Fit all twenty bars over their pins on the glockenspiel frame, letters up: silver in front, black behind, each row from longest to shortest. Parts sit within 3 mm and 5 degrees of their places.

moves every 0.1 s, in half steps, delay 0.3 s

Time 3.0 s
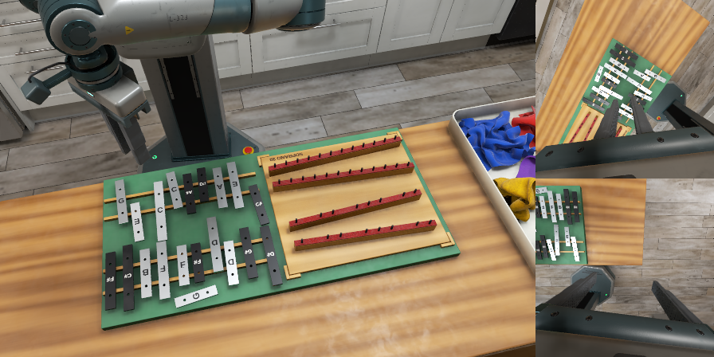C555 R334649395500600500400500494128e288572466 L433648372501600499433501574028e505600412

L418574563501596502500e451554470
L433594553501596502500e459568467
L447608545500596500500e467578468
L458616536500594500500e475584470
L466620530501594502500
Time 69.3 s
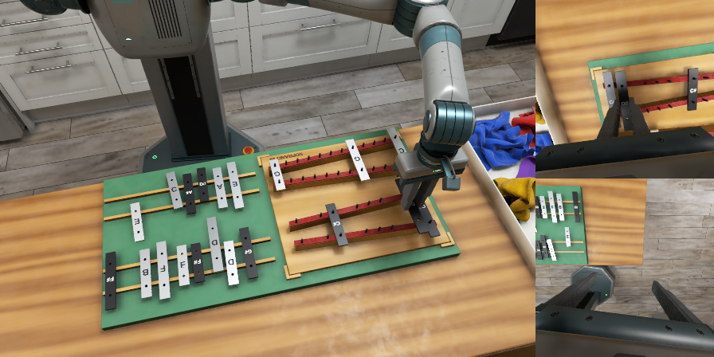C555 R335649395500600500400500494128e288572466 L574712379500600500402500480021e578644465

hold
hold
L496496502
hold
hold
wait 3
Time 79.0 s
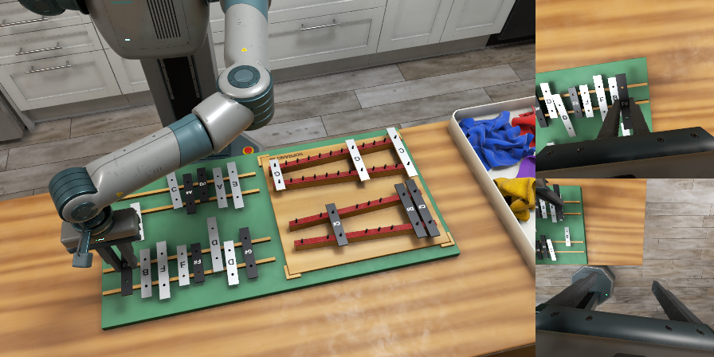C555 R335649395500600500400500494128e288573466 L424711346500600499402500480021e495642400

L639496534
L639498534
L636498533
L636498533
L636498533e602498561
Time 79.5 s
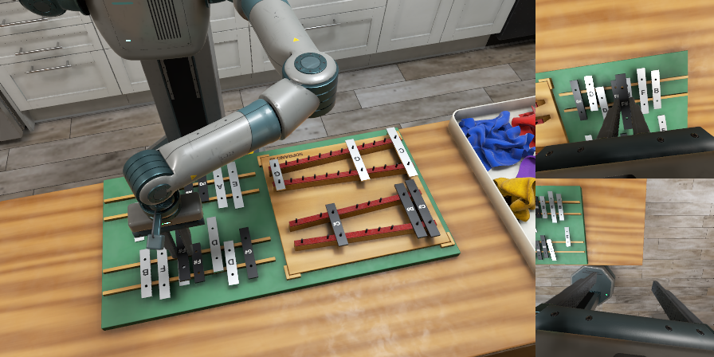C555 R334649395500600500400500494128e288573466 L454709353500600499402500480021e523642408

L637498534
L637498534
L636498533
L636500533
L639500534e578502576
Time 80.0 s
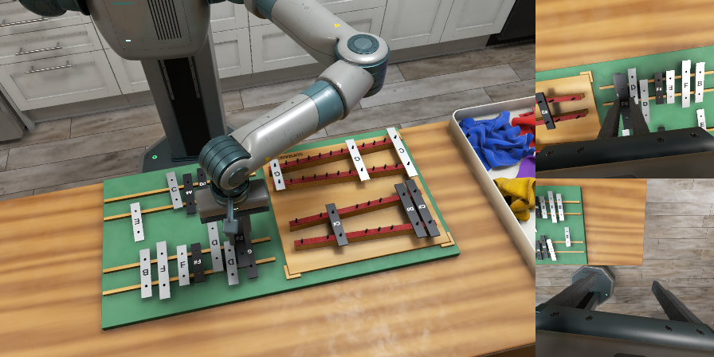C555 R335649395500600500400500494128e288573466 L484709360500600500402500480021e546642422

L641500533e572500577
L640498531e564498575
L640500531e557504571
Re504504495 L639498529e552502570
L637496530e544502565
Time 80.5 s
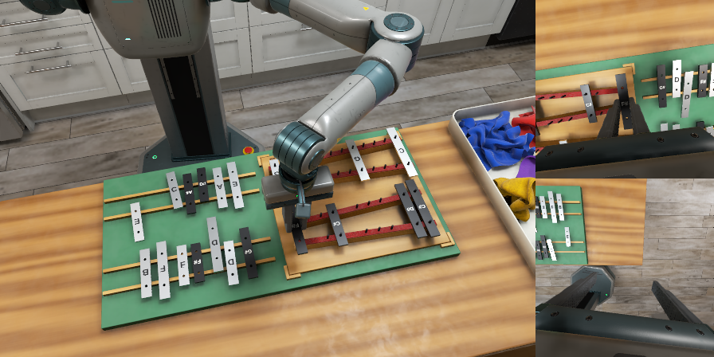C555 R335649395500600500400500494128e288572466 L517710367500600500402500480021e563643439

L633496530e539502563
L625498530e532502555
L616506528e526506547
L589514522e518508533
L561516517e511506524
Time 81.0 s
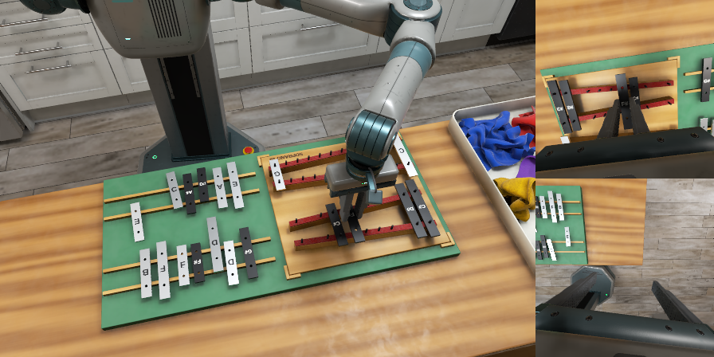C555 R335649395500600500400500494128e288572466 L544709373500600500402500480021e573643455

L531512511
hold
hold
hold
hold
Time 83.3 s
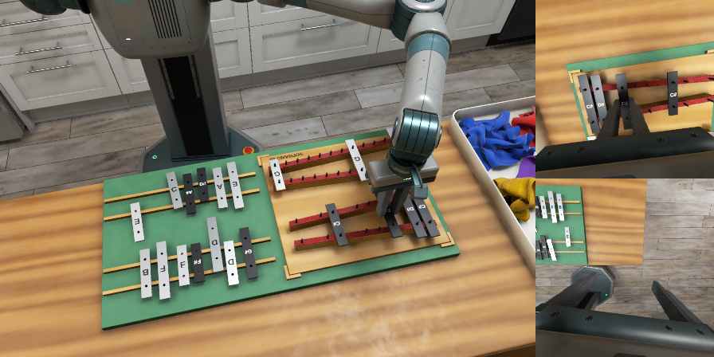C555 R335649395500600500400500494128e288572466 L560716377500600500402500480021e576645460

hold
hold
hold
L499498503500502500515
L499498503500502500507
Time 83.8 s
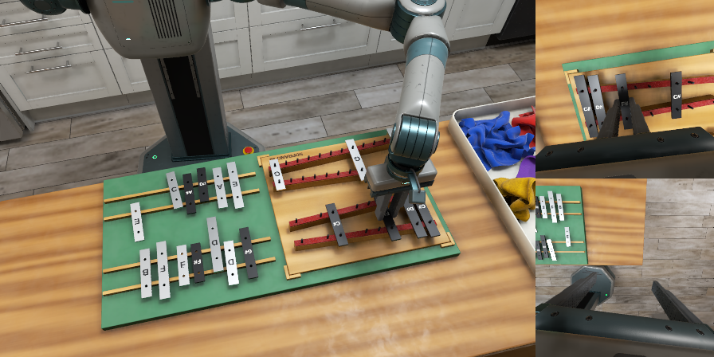C555 R335649395500600500400500494128e288572466 L560718377500600500402500480021e576646460

hold
hold
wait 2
L498476501
L491458500
L459452491
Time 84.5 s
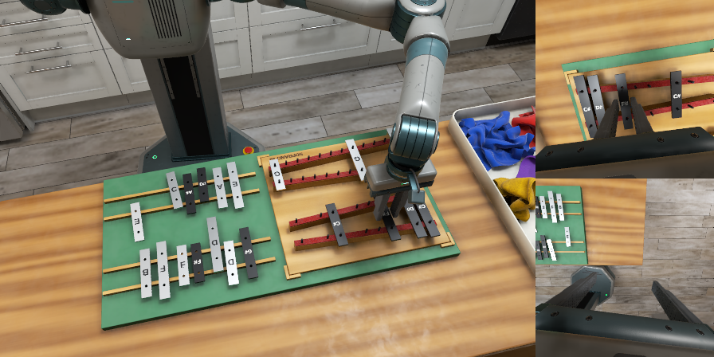C555 R335649395500600500400500494128e288572466 L560718377500600500402500481028e576646460

L421462481
L388478474500500500500e469490444
L371488472e464488438
L366494471
L366496471
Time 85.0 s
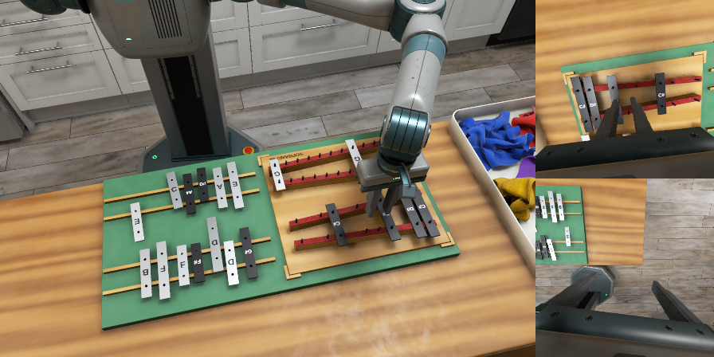C555 R335649395500600500400500494128e288572466 L546710373500600500402500480028e574644455

L366496471
L366498471
L367498470
L369498469e431498424
L369498469e424494423
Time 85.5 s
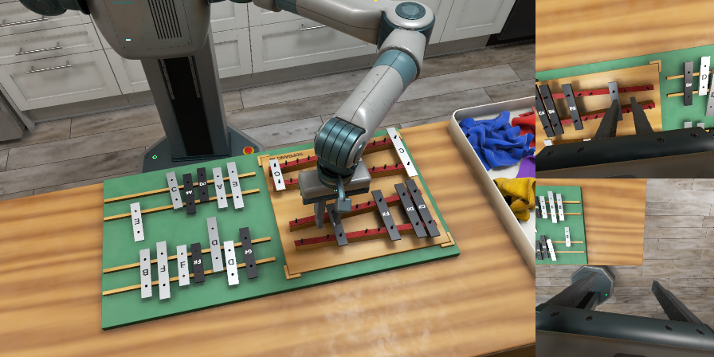C555 R335649395500600500400500494128e288572466 L520710367500600500402500480028e563643440

L370502471
L378516473
L392532477
L425544484
L457546492
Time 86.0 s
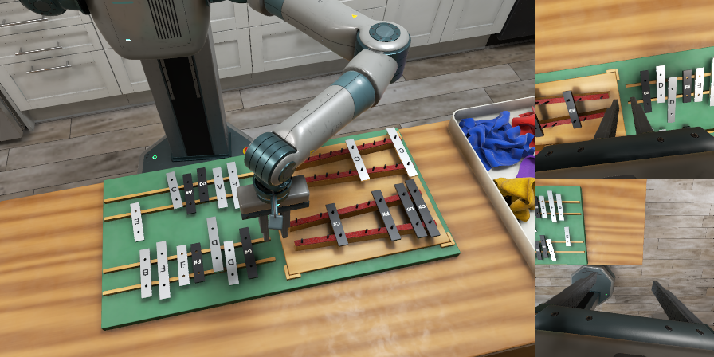C555 R335649395500600500400500494128e288573466 L491711360501600500402501480028e547643423

L484532500
hold
L501502502
hold
hold
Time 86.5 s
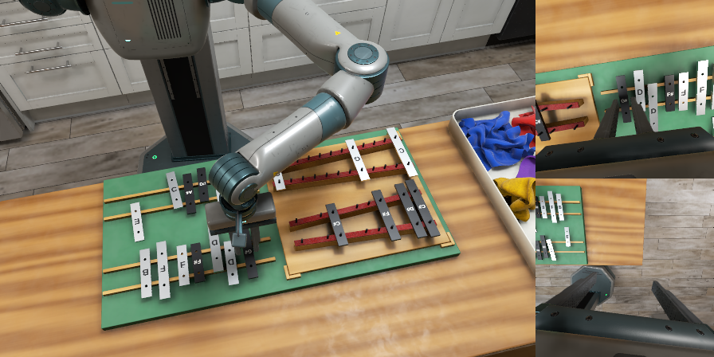C555 R335649395500600500400500494128e288573466 L481719357500600500402500480028e540648418

hold
hold
hold
L504500503
hold
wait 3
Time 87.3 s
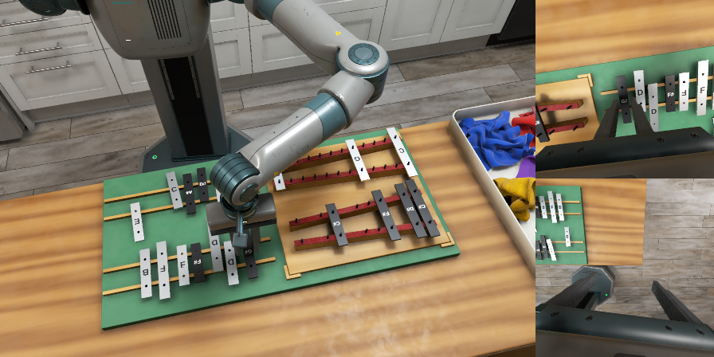C555 R335649395500600500400500494128e288573466 L482719357500600500402500480028e541648418

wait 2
L499508503
L500516504
L500522504
L502522504
hold
L501506502
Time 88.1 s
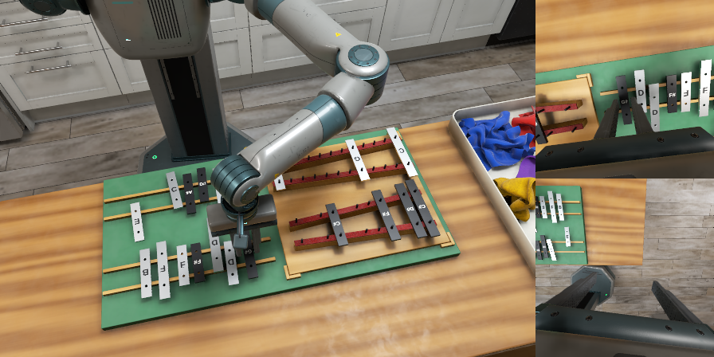C555 R335649395500600500400500494128e288573466 L482722358500600500402500480028e541649418

hold
hold
hold
L501498502500500500472
hold
hold
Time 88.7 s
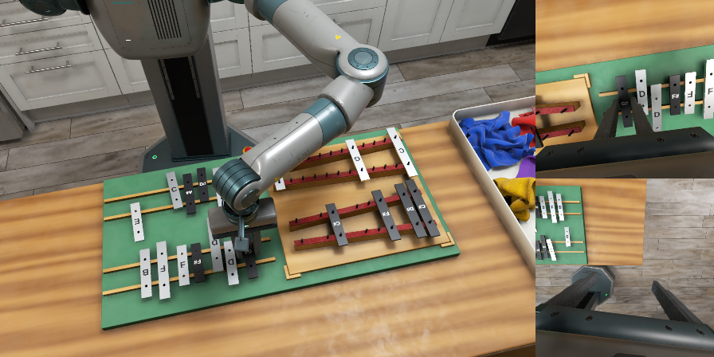C555 R335649395500600500400500494128e288573466 L482724358500600500402500480028e541650419

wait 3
L501480502e500484500
L505460504
L524436510
L546426518
L579434523
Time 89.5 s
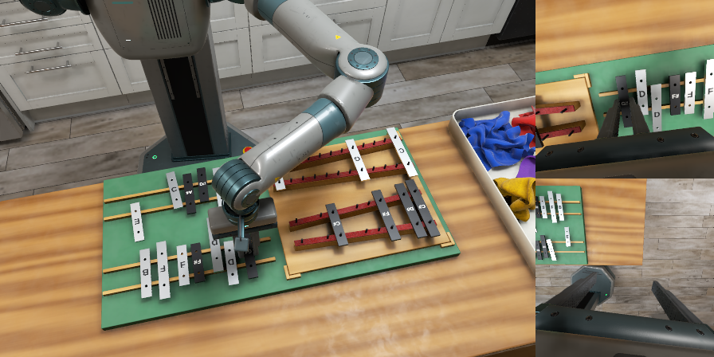C555 R335649395500600500400500494128e288572466 L482722358500600500402500480021e541648419

L602452529
L616472533
L620486532e568490566
L620494532
L620496532
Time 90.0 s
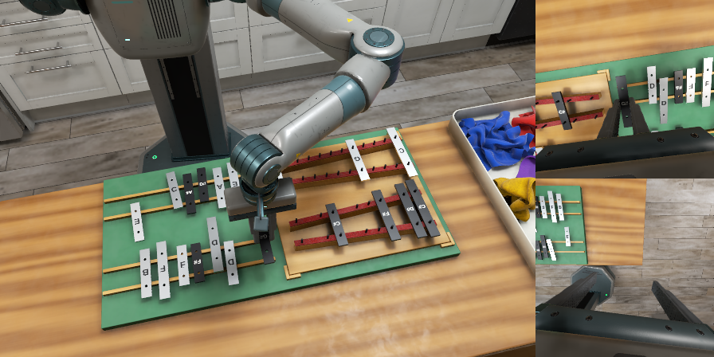C555 R335649395500600500400500494128e288572466 L496710362500600500402500480021e553643428

L622498531
L624498531
L625500532
L623502533
L617502532e536502558
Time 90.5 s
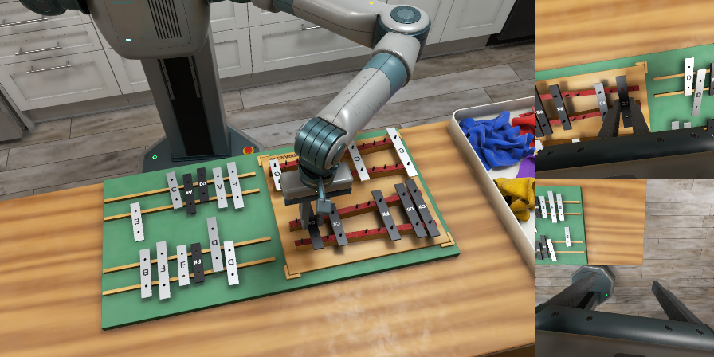C555 R335649395500600500400500494128e288572466 L525709369500600500402500480021e566643444

L607502528e530500550
L582508521e519502535
L553514514e511506521
L527512508e504506507
Le500502500
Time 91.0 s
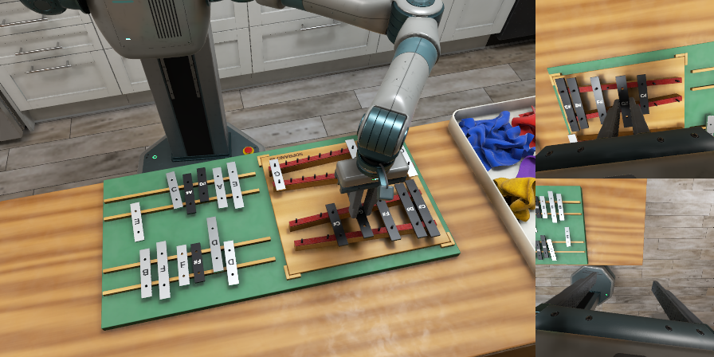C555 R335649395500600500400500494128e288572466 L550710375499600500402500480021e574643457

hold
hold
hold
hold
hold
L496496502
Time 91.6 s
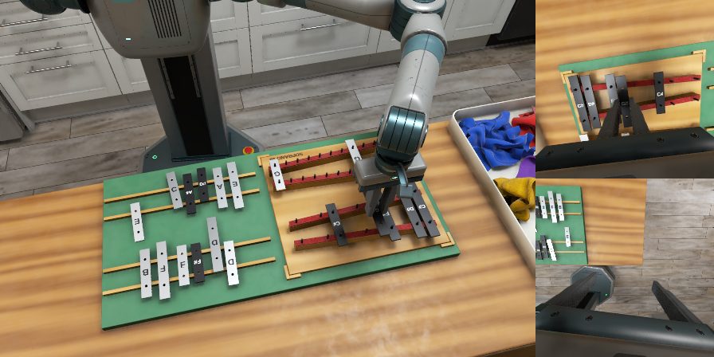C555 R335649395500600500400500494128e288572466 L553712376500600500402500480021e575644458

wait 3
L498498501
hold
hold
L500500500
L499502498
L499504498
L499506498
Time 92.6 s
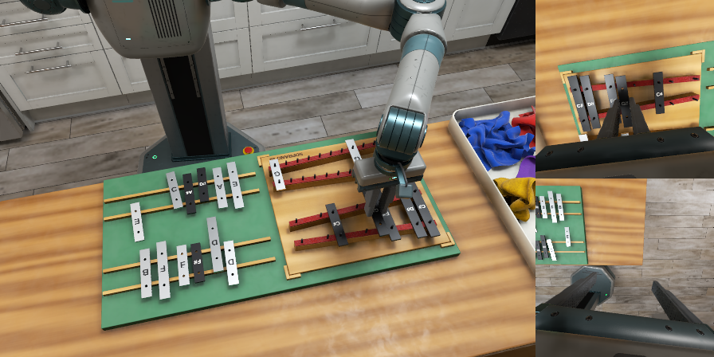C555 R335649395500600500400500494128e288572466 L553712376500600500402500480021e575644458

L498510501
L498512501
L498516501
L498518501
L498512501
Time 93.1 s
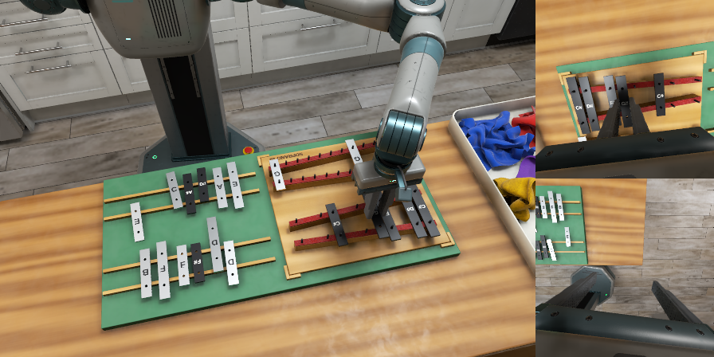C555 R335649395500600500400500494128e288572466 L553714375500600500402500480021e575645457

hold
hold
hold
L499498503498500501514
L499498503498500501507
L499498503
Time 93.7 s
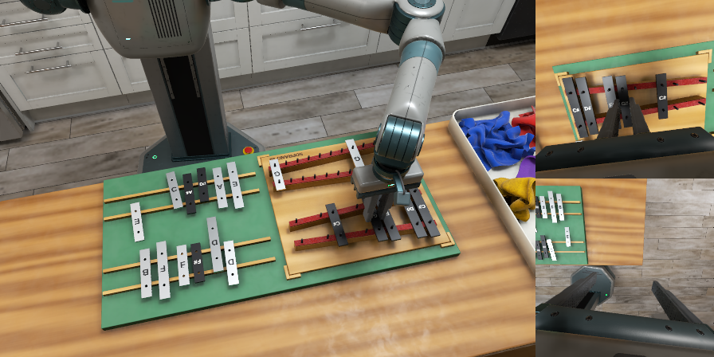C555 R335649395500600500400500494128e288572466 L553716375500600500402500480021e575646457

hold
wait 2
L496478500
L484458500
L449452498
Re502502495 L411462496e480482463
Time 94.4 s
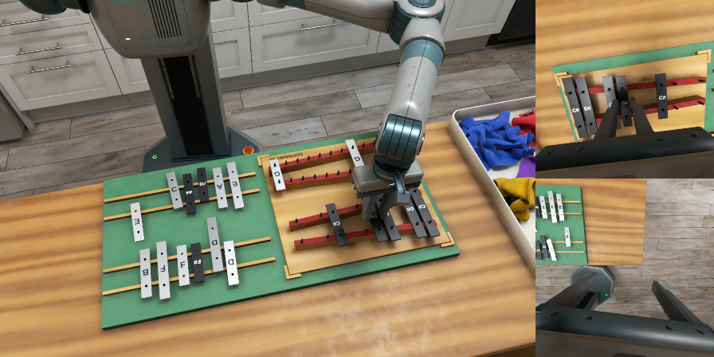C555 R335649395500600500400500494128e288572466 L553716375500600500402500480028e575646458

L383476493
L368488492499500498500
L364496492497500499500
L364500492496500500500
L365500491494500501500e454498436
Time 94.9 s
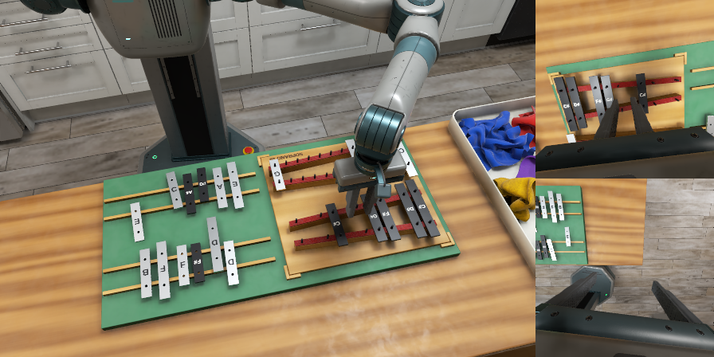C555 R335649395500600500400500494128e288572466 L534709373500600499402500480028e571643451

L365500491493500499500e451498436
L363500491493500499500e440498428
L361500492493500499500e435500426
L363500491494500501500e428496426
L365500491494500501500
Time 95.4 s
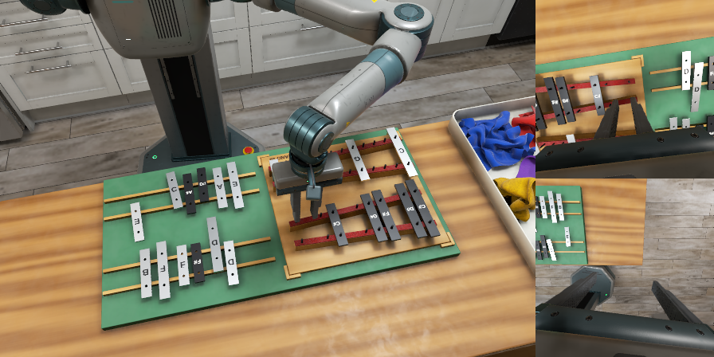C555 R335649395500600500400500494128e288572466 L505709371502600495402501480028e561643437

L365502491493500499500
L367506490493500499500
L381524490
L402546492496500500500
L436556496
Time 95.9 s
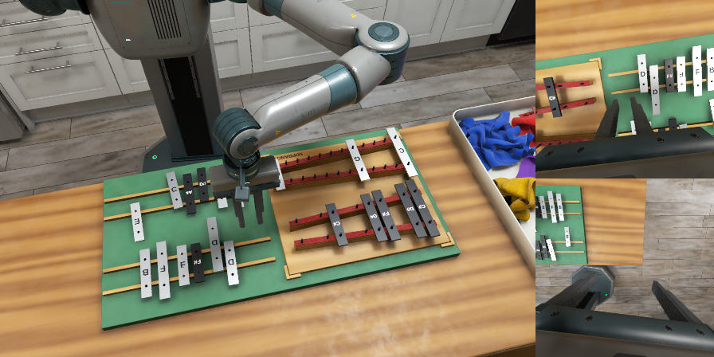C555 R335649395500600500400500494128e288573466 L475710368503599490402501480028e544642421

L470550498
L492532502e494518497
L501514502e500504500
hold
L501500502
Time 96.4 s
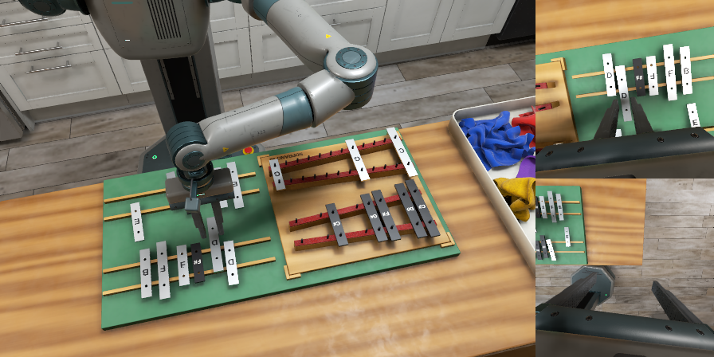C555 R334649395500600500400500494128e288573466 L461719367503599488402501480028e534648414

hold
hold
hold
L504498503
hold
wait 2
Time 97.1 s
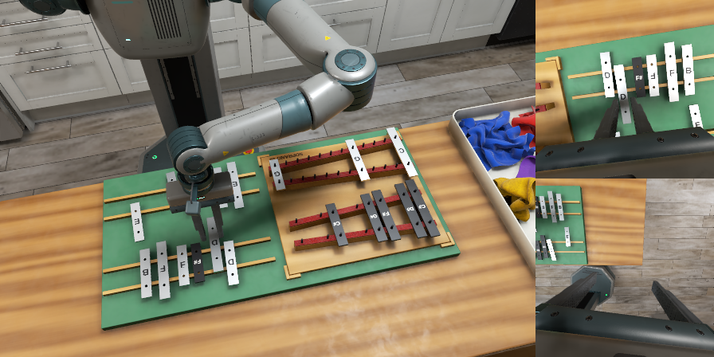C555 R335649395500600500400500494128e288573466 L461721367503599488402500480028e535648414

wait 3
L503500501
L504504503
L503512501
L503518501
L502520499
L500516500
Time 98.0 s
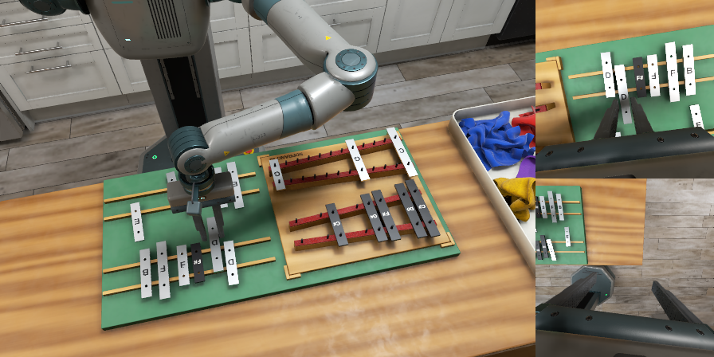C555 R335649395500600500400500494128e288573466 L462721367503599488402500480028e535648415

hold
L501502502
hold
hold
L501500502500502500472
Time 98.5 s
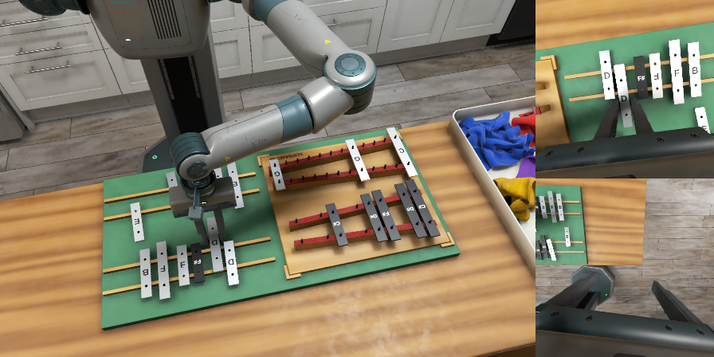C555 R335649395500600500400500494128e288573466 L462725366503599488402500480028e535650414

hold
hold
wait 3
L501478502
L504456503
L514422508
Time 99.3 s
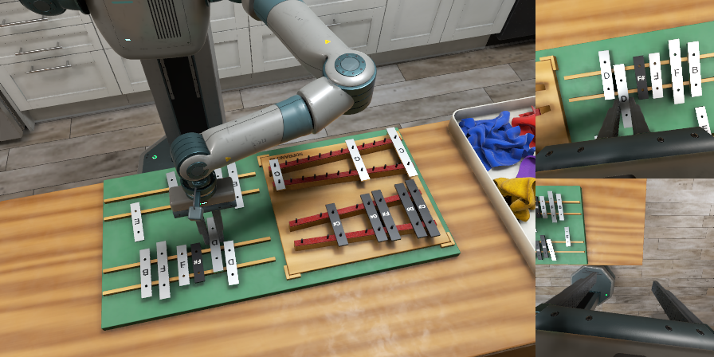C555 R335649395500600500400500494128e288573466 L462725366503599488402500480021e535650415

L528408519501500502500
L559424534e554456537
L589456550503500501500
L608482560504498500500
L615494565505498502500
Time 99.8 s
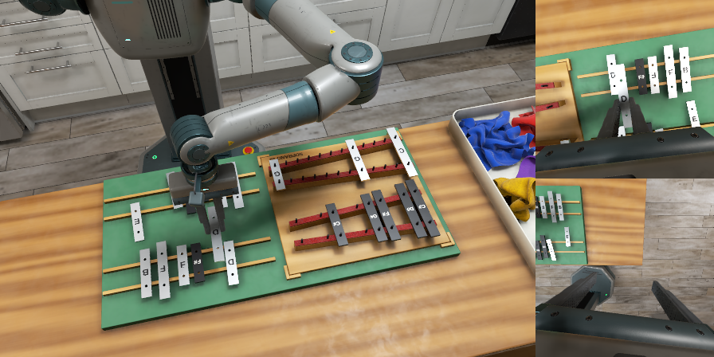C555 R334649395500600500400500494128e288573466 L466711369502599488402500481021e540643418

L619498563505500502500
L621500566504500500500
L621500566506500499500
L619500567e576498602
L620500565504500500500
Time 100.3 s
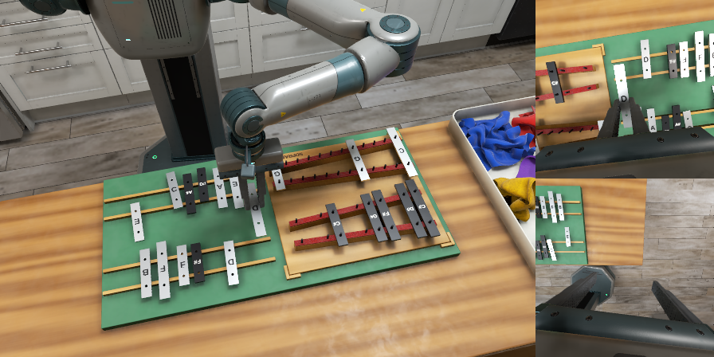C555 R335649395500600500400500494128e288573466 L493709384501600491402499480021e560643436

L619500563504500500500
L620498562504500500500
L619496563504500500500
L619496563504498500500
L619498563504498500500
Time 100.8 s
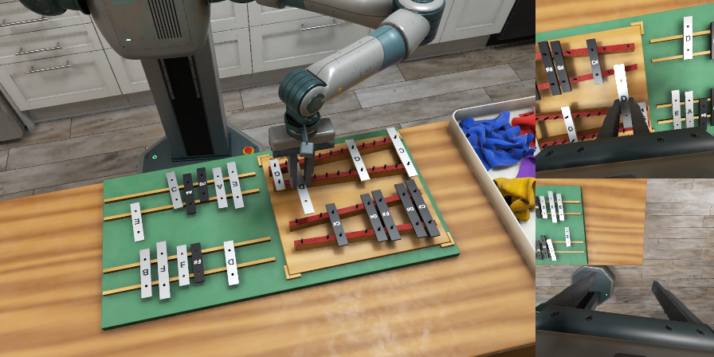C555 R335649395500600500400500494128e288573466 L517709396501600494402499480021e576643461

L619500563504500500500
L617500564504500500500
L617498564504500500500
L614498563504500500500
L609500559
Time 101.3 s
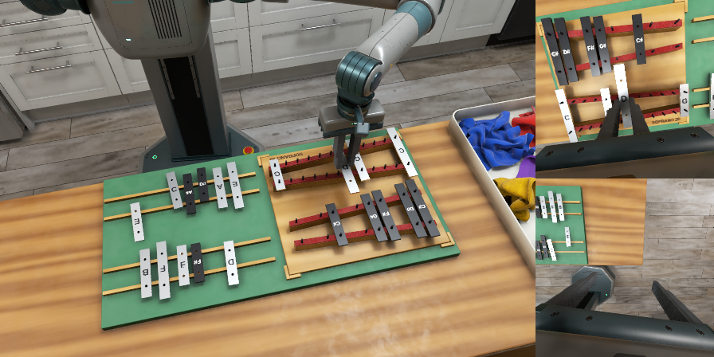C555 R335649395500600500400500494128e288573466 L546709411500600497402499480021e585645486

L599504553504500498500
L577510540
L552516529
L526512515
L511506508
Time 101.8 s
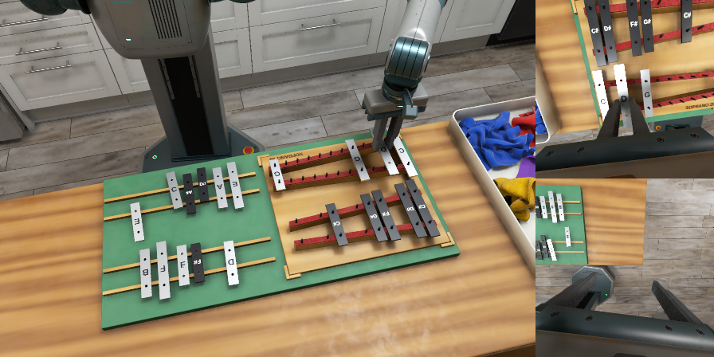C555 R335649395500600500400500494128e288573466 L567711422499600500402499480021e587645504

hold
hold
hold
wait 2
L496496500
hold
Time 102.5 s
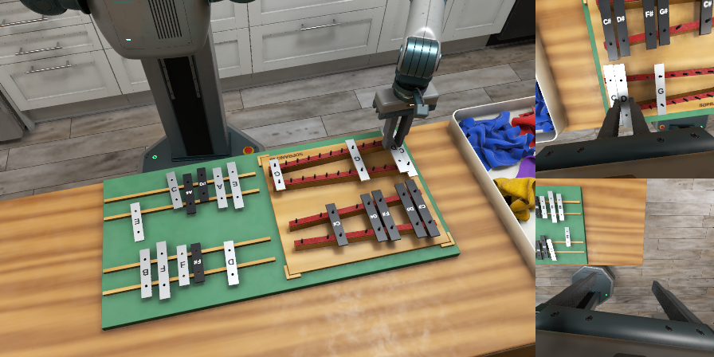C555 R335649395500600500400500494128e288573466 L570712423500600500402500480021e587645507

L496496500
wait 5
L496502502
L495506503
L495510503
L497512504
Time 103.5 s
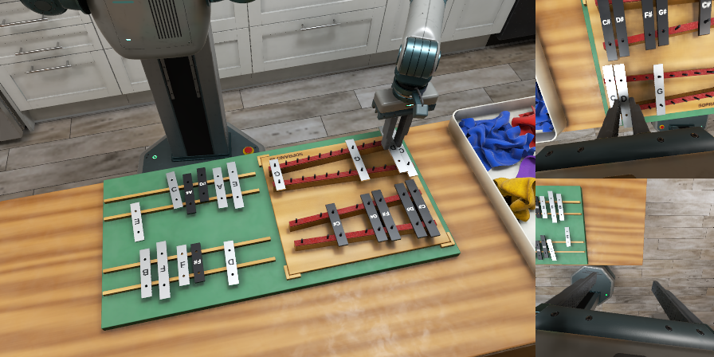C555 R335649395500600500400500494128e288573466 L569712423500600500402500480021e587645507

L497514504
L497514504
L496510502
hold
hold
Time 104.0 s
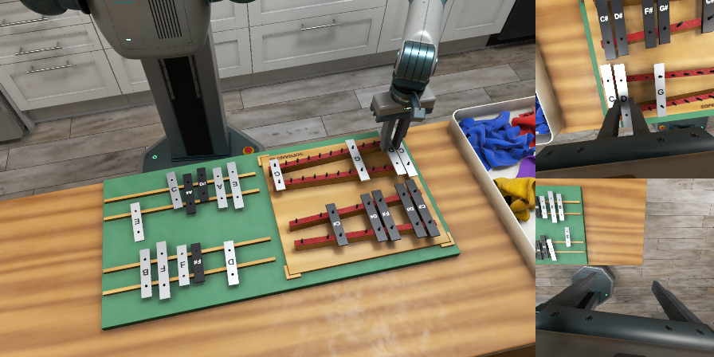C555 R335649395500600500400500494128e288573466 L569716423500600500402500480021e587646507

hold
L496498502500500500515
L496498502500500500506
hold
hold
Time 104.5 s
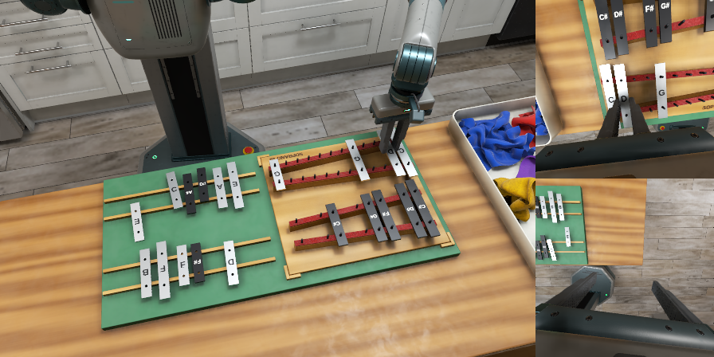C555 R335649395500600500400500494128e288573466 L569716423500600500402500480036e587646507

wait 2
L496480500
L486464499
L453460494
L420468487
L392478481
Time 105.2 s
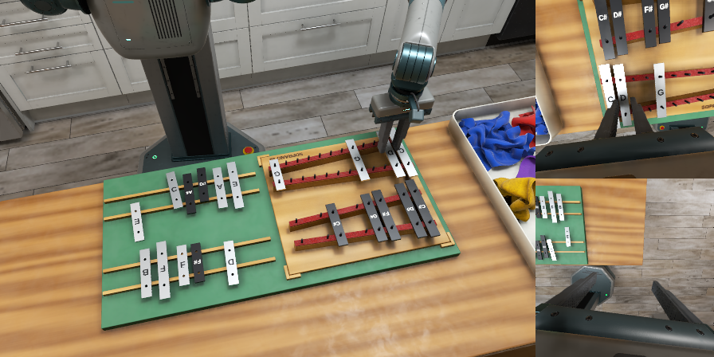C555 R335649395500600500400500494128e288573466 L568714423500600500402500480027e587645506

Re501498497 L378486477e495492428
L371494477
L371496477
L372500479
L374500478
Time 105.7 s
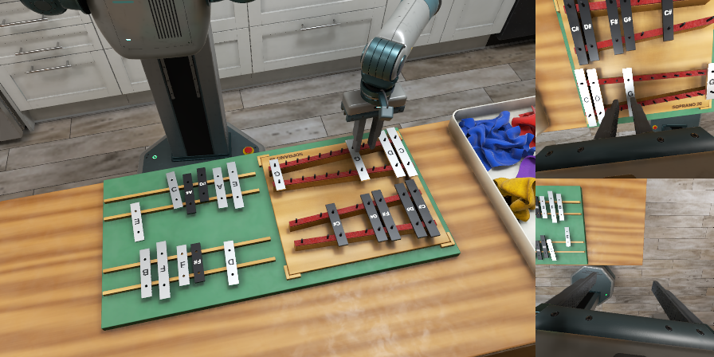C555 R335649395500600500400500494128e288572466 L543709418501600500402501480027e586644494

L374500478499500503500
L373500476e460492385
L373496476
L374494473
L375494475
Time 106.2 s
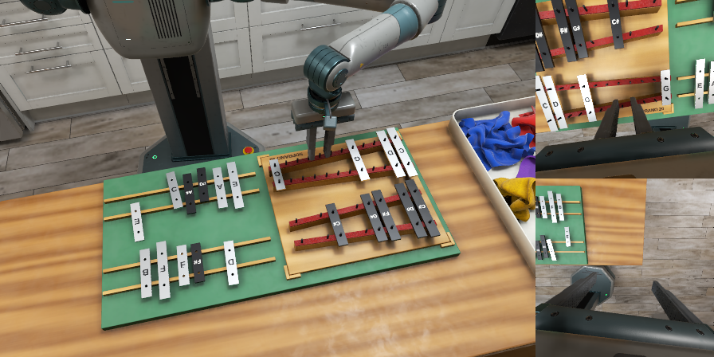C555 R335649395500600500400500494128e288572466 L516710413500600500402500480027e581644471

L375496475
L374500478e423496385
L376508481e417496390
L384524484
L401538486
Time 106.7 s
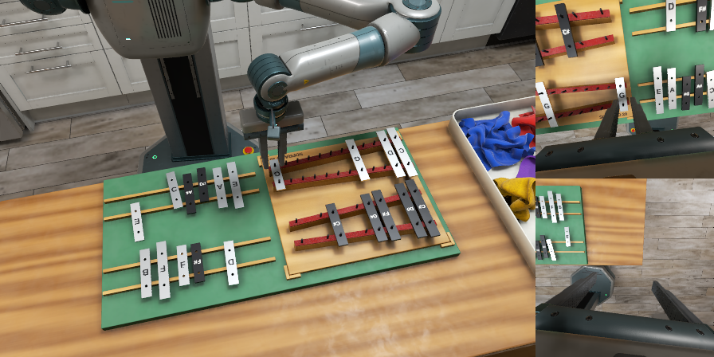C555 R335649395500600500400500494128e288572466 L491709407500600500402500480027e567642444

L433546491
L466544496
L487530498
hold
hold
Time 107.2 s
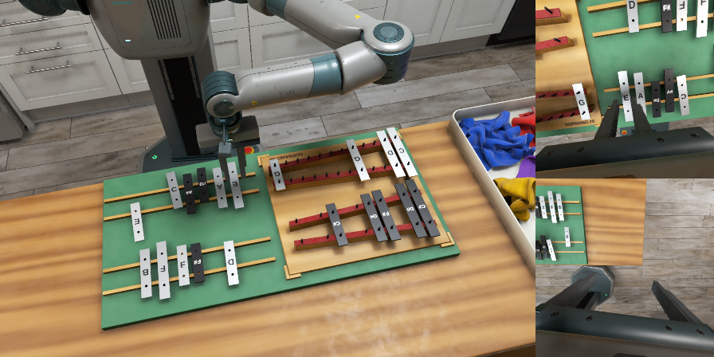C555 R334649395500600500400500494128e288573466 L472717404501600500402501480027e553646428

hold
hold
hold
L504498503
hold
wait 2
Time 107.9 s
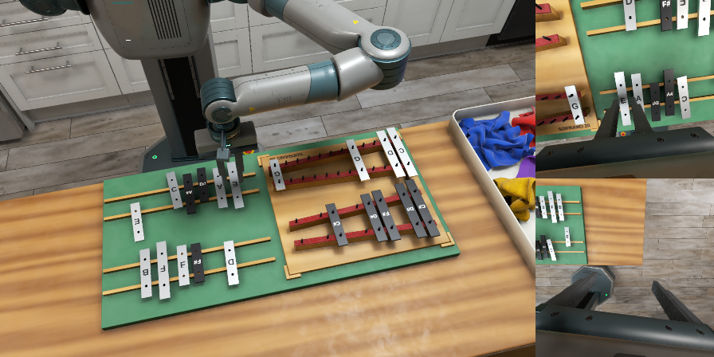C555 R335649395500600500400500494128e288573466 L471719404500600500402500480027e553647428

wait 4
L503508501
L504518503
L504526503
L502526504
hold
